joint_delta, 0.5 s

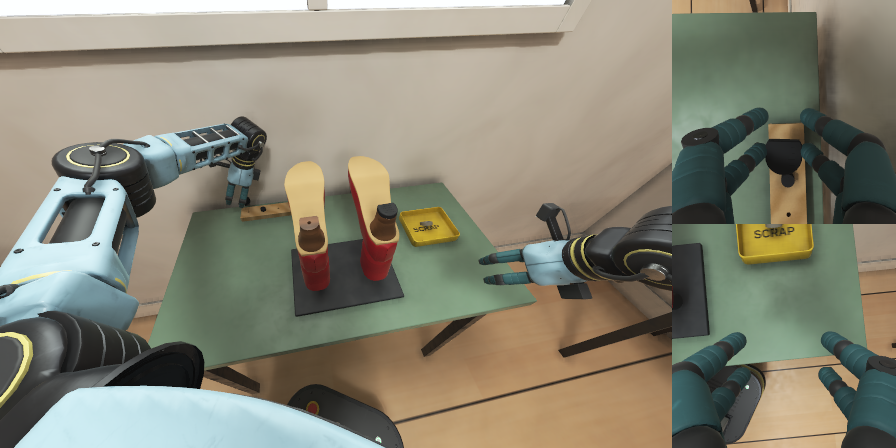R joints 88 73 -84 129 -101 73 -57, 457 -214 912, 38 18 -91, 42 -91 0, 64, tips 19 -40 131, 19 40 131, -19 41 131, -19 -40 131. L joints 94 51 -110 60 -100 91 38, 523 503 829, -19 38 -91, 88 47 1, 27, tips 19 22 131, 19 -21 131, -19 -23 131, -19 24 131. Torso joints 602. Base. Head 20 48. Camera 128 27 1300, 63 23 -75, 34 -94 0

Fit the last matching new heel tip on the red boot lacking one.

R504499503499505504499501t500500500i500500500m500500500r500500500 L673633481810462556447501t500500500i500500500m500516495r500484495 T496 B500500500
